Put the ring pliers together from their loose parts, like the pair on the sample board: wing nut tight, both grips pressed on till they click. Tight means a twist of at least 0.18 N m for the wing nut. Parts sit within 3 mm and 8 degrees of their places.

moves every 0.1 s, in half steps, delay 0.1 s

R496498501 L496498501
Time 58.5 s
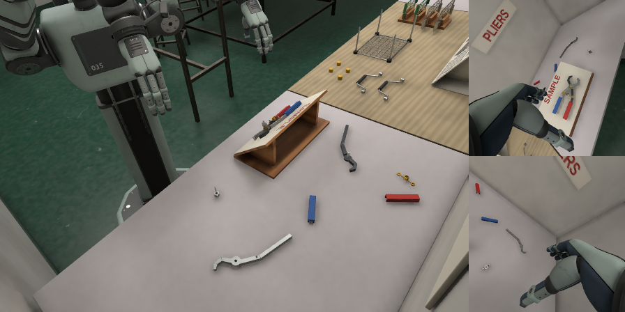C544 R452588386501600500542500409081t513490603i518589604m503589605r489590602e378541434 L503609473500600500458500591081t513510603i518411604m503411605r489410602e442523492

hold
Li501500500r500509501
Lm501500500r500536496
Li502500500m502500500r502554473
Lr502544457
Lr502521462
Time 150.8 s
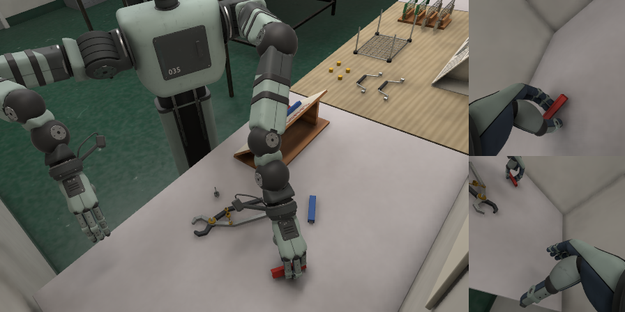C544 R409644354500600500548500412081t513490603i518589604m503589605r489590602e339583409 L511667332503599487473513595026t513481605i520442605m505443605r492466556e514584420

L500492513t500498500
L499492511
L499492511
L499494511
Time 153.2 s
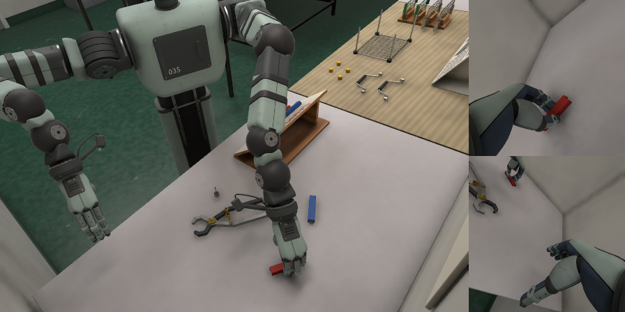C544 R409644354500600500548500412081t513490603i518589604m503589605r489590602e339583409 L511667332501600495472505596014t513474605i520448606m505448606r492466556e512585420

Lt502481493i498507497m500508496r500500498
Lt503471487i498512495m500512494r500500497
Lt503471486i498514494m499513493
Li498515494m499514493r500500498
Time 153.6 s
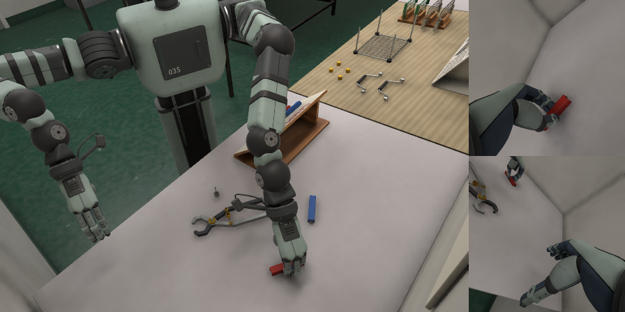C544 R409644354500600500548500412081t513490603i518589604m503589605r489590602e339583409 L511667332501600495472505596011t513471604i520448605m505448605r492466553e512585420

L501492504r500500498
L501482504r500500498
L501468504r500500498
L501458504
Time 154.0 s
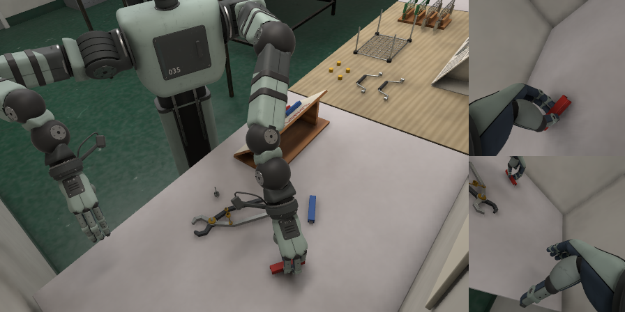C544 R409644354500600500548500412081t513490603i518589604m503589605r489590602e339583409 L511665332501600495472505596010t513471604i520448605m505448605r492466551e512583420

L501460502r500500498
L499470503
L499486504502500499500
L501494504r500499498
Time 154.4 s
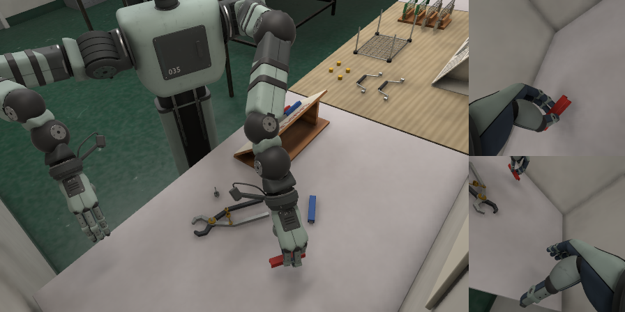C544 R409644354500600500548500412081t513490603i518589604m503589605r489590602e339583409 L510658332501600495472505596010t513471604i520448605m505448605r492466549e513578421

hold
hold
L493496519
L485492540498500501500r500499499
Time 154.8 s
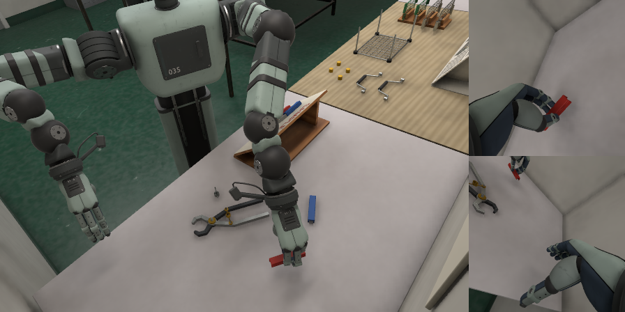C544 R409644354500600500548500412081t513490603i518589604m503589605r489590602e339583409 L510658333502600496472504596010t513471604i520448605m505448605r492465547e512578421

L471488570
L460486594497500499500
L454490609
L453496611497500499500e511458522
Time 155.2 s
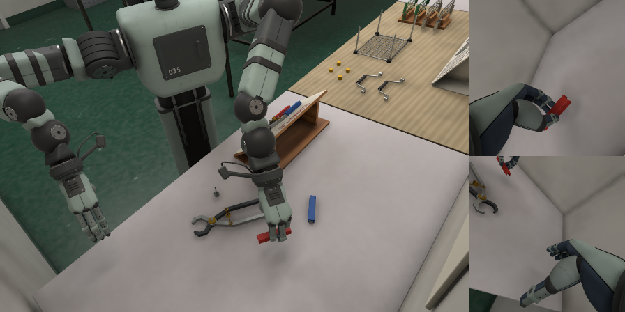C544 R409644354500600500548500412081t513490603i518589604m503589605r489590602e339583409 L503655348502600494472506596010t513471604i520448605m505448605r492464546e516567425

L453506611
L454516607
L463524589500500500500
L472530565
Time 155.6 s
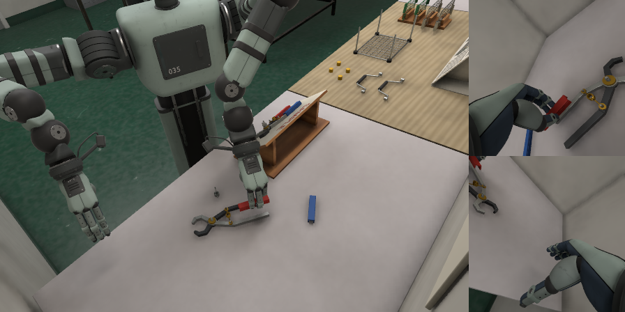C544 R409644354500600500548500412081t513490603i518589604m503589605r489590602e339582408 L493658371502600493472508596010t513471604i520448605m505448605r492464546e517559429

L484530536
L496526514
L501514504
L501504502
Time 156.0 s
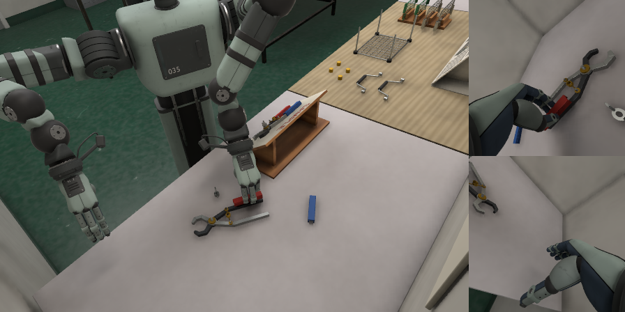C544 R409644354500600500548500412081t513490603i518589604m503589605r489590602e339582408 L490664377502600493472508596010t513471604i520448605m505448605r492464546e513561427

hold
hold
L503500501
L504502501501500502500
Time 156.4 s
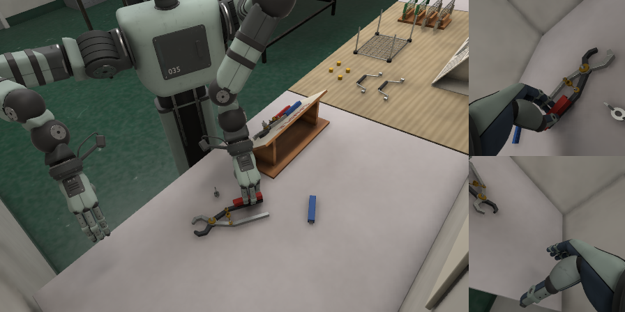C544 R409644354500600500548500412081t513490603i518589604m503589605r489590602e339582408 L490664377502600493472508596010t513471604i520448605m505448605r492464546e513562427

L504506501
L503512501503502501500
L501518502
L501520502
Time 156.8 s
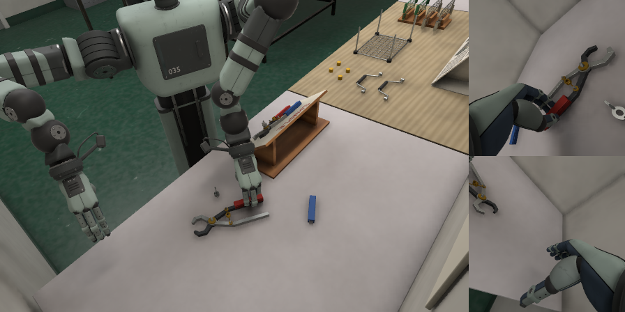C544 R409644354500600500548500412081t513490603i518589604m503589605r489590602e339582408 L490666377501600494473506596010t513471604i520448605m505448605r492464546e514563427

L501516502
L501514504
L501514504
hold
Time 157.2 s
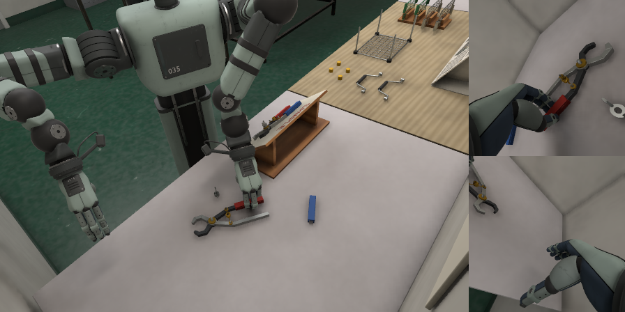C544 R409643354500600500548500412081t513490603i518589604m503589605r489590602e339582408 L490668376501600493473507596010t512471604i520449605m505449605r492464546e514565426

hold
L499504504
L499496504
L501492504
L499488504
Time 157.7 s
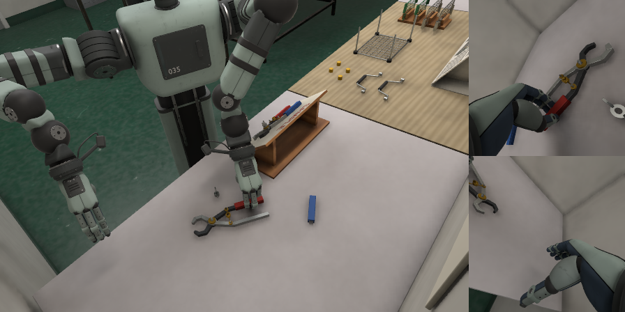C544 R409644354500600500548500412081t513490603i518589604m503589605r489590602e339582408 L490667376501600494473506596010t512471604i520449605m505449605r492464546e514564426

L499488504
hold
hold
hold
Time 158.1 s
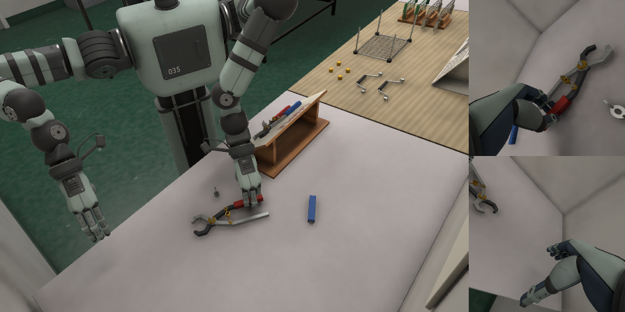C544 R409644354500600500548500412081t513490603i518589604m503589605r489590602e339582408 L490666377501600494473506596010t512471604i520449605m505449605r492464546e514563426

L503502501
L501504502
L501504502
L501502502t503478492i498512496m500510496
Lt501492498i499504499m500504499
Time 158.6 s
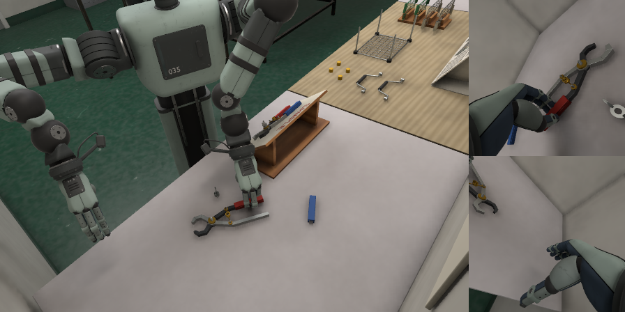C544 R409644354500600500548500412081t513490603i518589604m503589605r489590602e339582408 L490667377501600494473506596010t512471604i520449605m505449605r492464546e514564426

Lt500501500i500499500m499500500
Lm500499500
Lt500500499
Lt500500499i500499500m500499500
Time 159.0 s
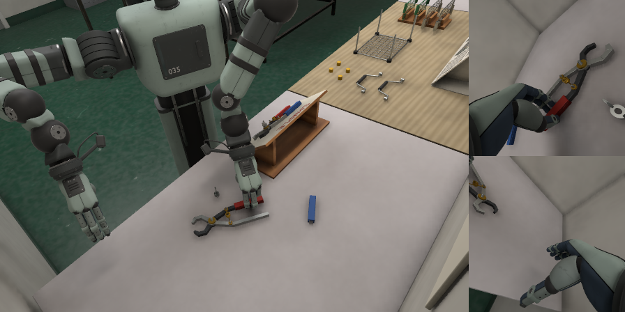C544 R409644354500600500548500412081t513490603i518589604m503589605r489590602e339582408 L490667376501600494473506596014t512474605i520447605m505447606r492464546e514564426

Lt500502500i500497500m500497500
Lt500507500i500493500m500493500r500501503
Lt500508500i500493500r500502505
Li500496500r500502507
Lt500502500
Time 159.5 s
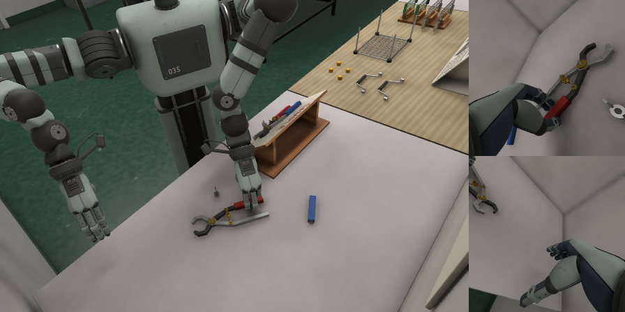C544 R409644354500600500548500412081t513490603i518589604m503589605r489590602e339582408 L490667377501600494473506596026t512479604i520441605m505441606r492465549e514564426

Lr500500504
L501498504
L501488504
L498474501
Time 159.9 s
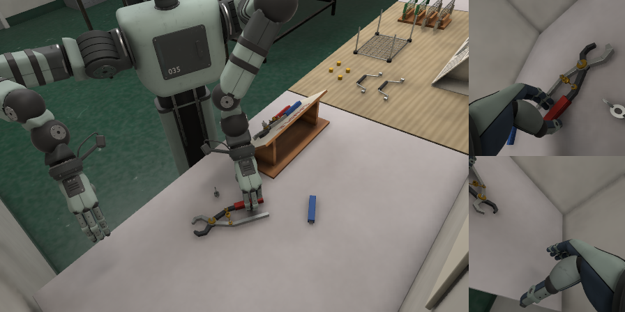C544 R409644354500600500548500412081t513490603i518589604m503589605r489590602e339582408 L490667377501600494473506596029t512481604i520440605m505440606r492466555e514564426

L491460492
L486456481500496500500
L494462473500486500500
L514474471500472500500t501501500
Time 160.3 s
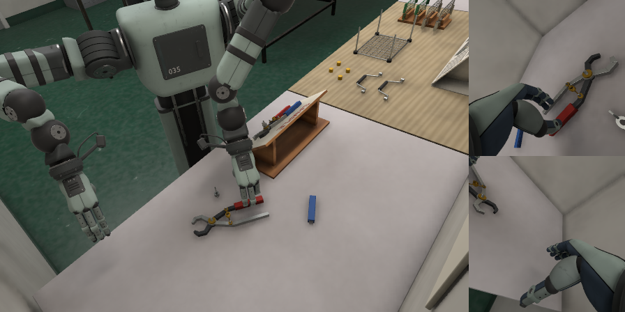C544 R409644354500600500548500412081t513490603i518589604m503589605r489590602e339582408 L489660374501600494472506596029t512481604i520440605m505440606r492466555e513559428

L548484481497456499500e492510494
L582490493497442499500i500499500m501499500
L597494501497436499500
L599496503499434498500
